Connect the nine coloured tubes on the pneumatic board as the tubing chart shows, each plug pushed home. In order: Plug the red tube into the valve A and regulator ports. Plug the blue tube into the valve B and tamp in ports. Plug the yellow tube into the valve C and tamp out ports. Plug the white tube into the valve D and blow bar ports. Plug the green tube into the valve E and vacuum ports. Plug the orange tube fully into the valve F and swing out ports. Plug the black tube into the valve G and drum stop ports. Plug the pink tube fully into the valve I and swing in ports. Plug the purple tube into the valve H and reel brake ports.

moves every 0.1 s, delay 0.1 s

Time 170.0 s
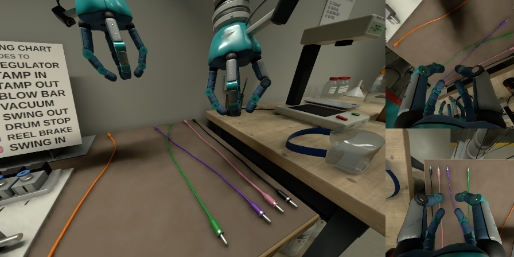C525 R518520304515594469408525531032t500478623i522500623m500523623r477500623e569442291 L465504322509600500448505585032t500522624i522500623m500477623r477500623e401469289 E500525

R493526474486499494500 L507517532505508514500
R491528474485499493500 L506519533505508514500
R490526475485498493500 L506517532506508513500
R490525474486498494500 L506516530506508513500
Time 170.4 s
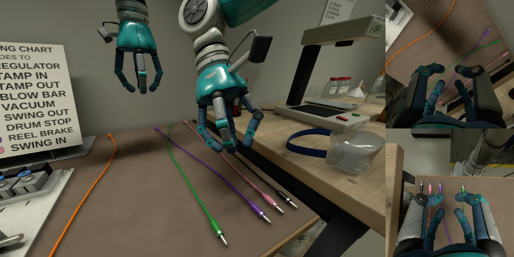C525 R515532293525583450411540522032t500478623i522500623m500523623r477500623e559456295 L467513337489599507460489591032t500522624i522500623m500477623r477500623e415469294 E500525

R490526473486498494500e476533501 L506516530506508513500
R492526477487499494500e477532499 L505516527505508512500
R493525482490499495500 L503513522504506510500
R495520488493499497500 L502507515503504507500
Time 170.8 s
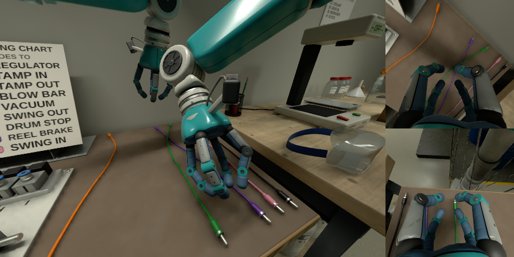C525 R511543283533569435415552511032t500478623i522500623m500523623r477500623e550470295 L469520350472595516474477594032t500522624i522500623m500477623r477500623e429470296 E500525

R497514492496499498500 L502503507502502504500
R499507496 L501500502
hold
hold
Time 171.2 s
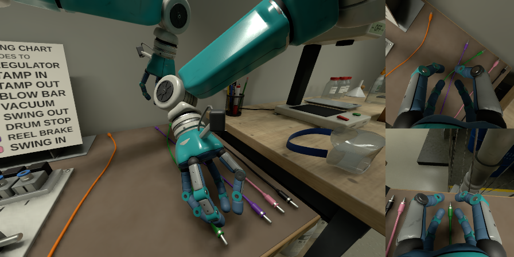C525 R510549280536564432416554507032t500478623i522500623m500523623r477500623e548475294 L469522353467593518478474594032t500522624i522500623m500477623r477500623e432470296 E500525

hold
R499506500 L501499499
R498513501500501500500
R498516500
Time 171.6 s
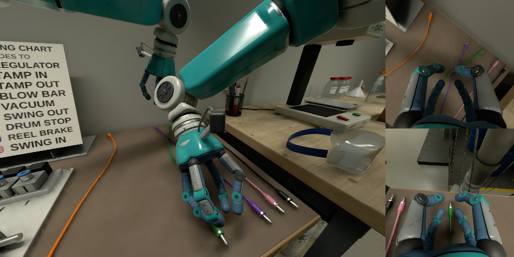C525 R510551280536564432416554507032t500478623i522500623m500523623r477500623e547478294 L470522354467593518478473594032t500522624i522500623m500477623r477500623e433471296 E500525

R499516500
R500513499
R500509498
R500504499
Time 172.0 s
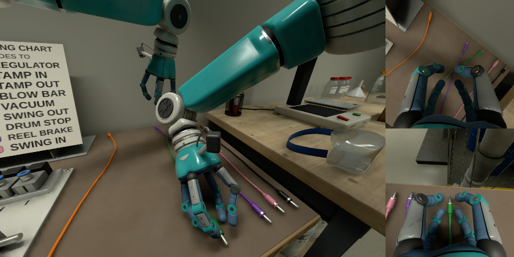C525 R510557281536564432416554507031t500478623i522500623m500522623r478500623e546482293 L470522354467593518477473594032t500522624i522500623m500477623r477500623e433471296 E500525

hold
Rm500503501
Rm500503502r497500502
Rt500504500i496500500m500499501r501500501 L499498499
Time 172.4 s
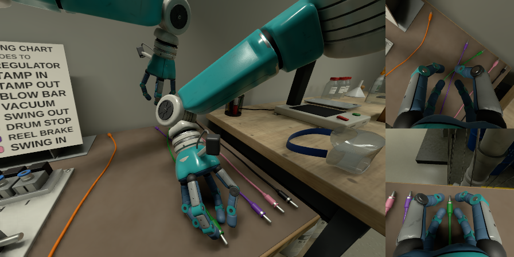C525 R509557281535564432416554507029t500478623i522500623m500520622r480500622e546482293 L470522354467593519477473594032t500522624i522500623m500477623r477500623e433471296 E500525

Rt500505500i495500500m500498501r502500501
Rm500497501r503500501
R501502498t500505500i495500500m500497501r503500501
Rt500505500i495500500m500497501r503500501
